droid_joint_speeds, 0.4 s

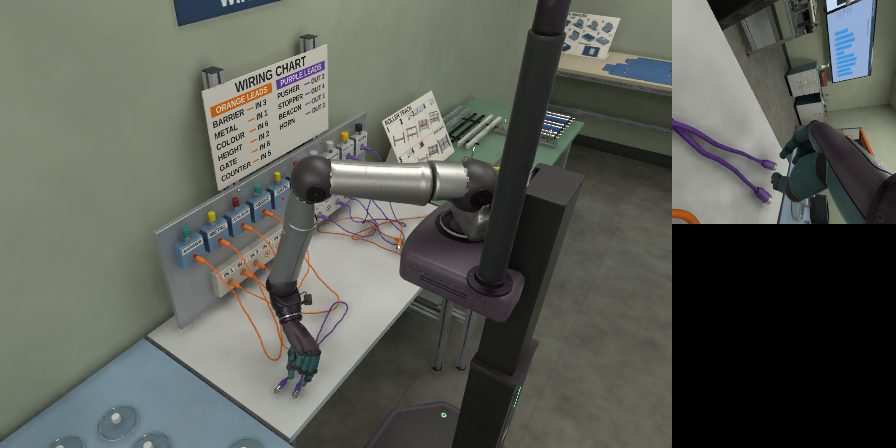R joints -43 83 -10 82 -110 -67 -33, 290 360 39, -8 57 -82, -100 -3 8, 12, tips 15 28 124, 15 66 125, 6 43 74, -10 40 66, -22 39 60. Torso joints 932. Base. Camera -252 930 1055, 49 -66 -58, -81 -59 0

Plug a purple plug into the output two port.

[0.00, 0.14, 0.02, -0.14, 0.02, 0.02, 0.01, 0.88, 0.000, 0.000, 0.000, 0.000, 0.000, 0.000, 0.000, 0.000, 0.000, 0.000, 0.000, 0.000, 0.000, 0.000, 0.000, 0.000, 0.000, 0.000, 0.000]
